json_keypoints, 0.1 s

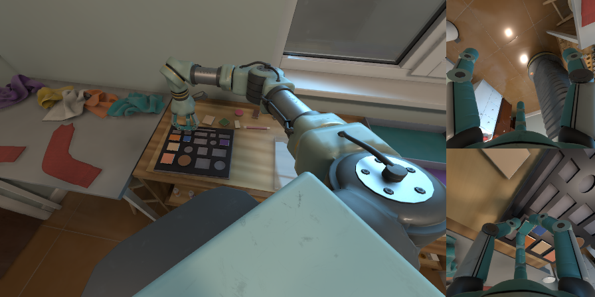R 592 -199 57, -1 0 -100, -82 57 1, 22, tips 0 -8 147, 21 13 147, -21 12 146. L 426 512 342, -1 0 -100, 70 -71 0, 142, tips 0 82 147, 71 -41 147, -71 -41 147. Base. Head -34 54. Camera 87 -38 599, 48 -33 -81, -56 -83 0
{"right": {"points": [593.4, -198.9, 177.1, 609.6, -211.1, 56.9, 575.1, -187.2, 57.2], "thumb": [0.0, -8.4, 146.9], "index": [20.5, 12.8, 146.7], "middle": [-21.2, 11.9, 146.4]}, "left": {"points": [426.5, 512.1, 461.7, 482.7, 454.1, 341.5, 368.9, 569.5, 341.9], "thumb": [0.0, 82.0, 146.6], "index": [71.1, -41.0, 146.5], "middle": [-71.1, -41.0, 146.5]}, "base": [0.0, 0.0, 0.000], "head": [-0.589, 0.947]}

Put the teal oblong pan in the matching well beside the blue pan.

{"right": {"points": [596.0, -193.9, 167.9, 606.9, -202.2, 47.9, 585.6, -185.5, 47.9], "thumb": [0.0, -9.2, 147.5], "index": [13.7, 11.8, 144.3], "middle": [-13.4, 11.2, 144.2]}, "left": {"points": [426.3, 511.7, 462.0, 482.6, 453.8, 341.8, 368.8, 569.2, 342.1]}, "base": [-0.1, -0.1, 0.000]}
